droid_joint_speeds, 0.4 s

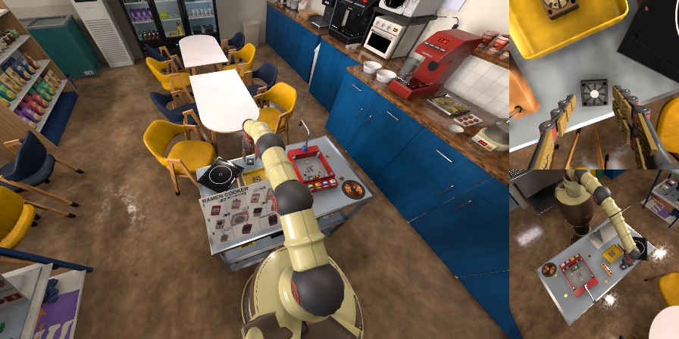R joints 5 70 12 41 0 56 14, 840 -76 52, 0 0 -100, 34 94 0, 62. Torso joints 380. Base. Head -19 53. Camera 53 166 1014, 56 -20 -80, -33 -95 0

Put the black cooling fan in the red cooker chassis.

[0.00, 0.09, 0.01, -0.05, 0.00, -0.05, 0.00, 0.71, 0.000, 0.000, 0.000, 0.000, 0.00, 0.00]
